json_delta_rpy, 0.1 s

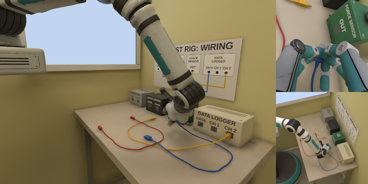R 625 -273 74, 55 60 -59, 63 -76 -18, 9, tips 0 -12 141, 7 -3 139, 6 8 141, -3 15 142, -13 -11 143. Camera 100 -670 315, 61 77 -20, 79 -62 1

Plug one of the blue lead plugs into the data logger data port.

{"arm": {"position": {"x": 1.5, "y": -7.7, "z": -0.6}, "rotation": {"roll": 1.5, "pitch": 0.5, "yaw": -7.0}, "grip": 0.00}}
